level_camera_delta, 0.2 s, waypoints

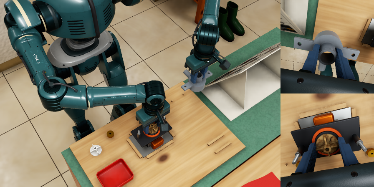R 46 1000 573, 0 100 0, -82 0 -57, 42. L 212 903 724, 0 100 0, -83 0 -56, 31. Base. Camera 1103, 0 81 58, 100 0 0

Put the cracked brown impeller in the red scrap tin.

R500488500500500500492 L500500500500500500491 B500500500
